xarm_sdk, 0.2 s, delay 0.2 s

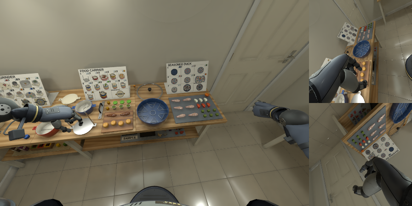R 521 -600 356, 60 -76 -25, 48 59 -65, 28, tips 15 17 124, 15 77 126, 6 43 74, -10 40 66, -21 39 59. L 389 360 381, 0 -1 -100, -64 76 -1, 19, tips 15 -23 124, 15 -71 125, 6 -43 74, -10 -41 66, -21 -39 60. Base. Head 0 49. Camera 128 0 840, 66 0 -75, 0 -100 0
right.set_servo_cartesian([520.8, -600.4, 355.8, -111.1, 46.2, -157.4])
right.set_gripper_position(246)
right.move_thumb(15.0, 17.1, 124.4)
right.move_index(14.5, 76.5, 125.5)
right.move_middle(6.3, 43.2, 73.9)
right.move_ring(-9.7, 40.1, 65.9)
right.move_little(-21.5, 39.2, 59.4)
left.set_servo_cartesian([389.4, 359.8, 380.6, -179.7, -0.5, -139.9])
left.set_gripper_position(165)
left.move_thumb(15.3, -23.5, 124.3)
left.move_index(15.3, -70.7, 125.4)
left.move_middle(6.2, -43.4, 74.4)
left.move_ring(-9.8, -40.6, 66.1)
left.move_little(-20.9, -38.8, 59.7)
base.move(0.0, 0.0, 0.0)
head.move(0.1, 48.7)

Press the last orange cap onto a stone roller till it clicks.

right.set_servo_cartesian([485.8, -605.2, 312.6, -149.1, 46.0, -196.0])
right.set_gripper_position(244)
right.move_thumb(15.5, 17.4, 124.4)
right.move_index(14.5, 77.1, 125.6)
right.move_middle(6.3, 43.3, 74.1)
right.move_ring(-9.8, 40.0, 65.9)
right.move_little(-21.4, 39.2, 59.4)
left.set_servo_cartesian([389.4, 360.0, 380.9, -179.7, -0.5, -139.9])
left.set_gripper_position(163)
left.move_thumb(15.3, -23.2, 124.4)
left.move_index(15.1, -70.3, 125.4)
left.move_middle(6.2, -43.6, 74.2)
left.move_ring(-9.8, -40.7, 66.1)
left.move_little(-20.7, -38.7, 59.7)
head.move(-0.1, 48.6)
